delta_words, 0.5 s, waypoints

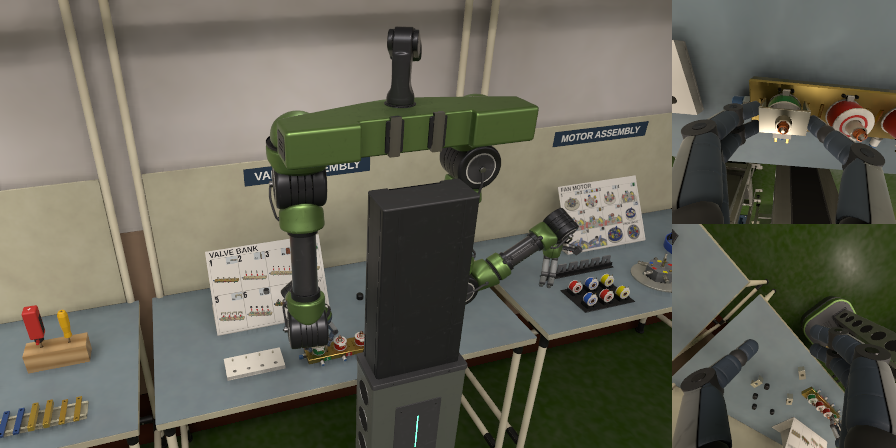R 657 983 1451, 0 100 0, -29 0 -96, 57, tips 0 -38 146, 12 36 146, -12 36 147. L -63 1238 1430, -1 100 -4, 96 2 29, 47, tips 0 32 144, 12 -32 146, -12 -32 146. Base. Camera 2111, 0 48 88, 100 0 0

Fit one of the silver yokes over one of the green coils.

R left 43 down 38 away 89 tipaway 1 ccw 13 open 5t500498500i500502500m500502500 L up 32 away 2 open 11t500505500i500495500m500494500 B500500500
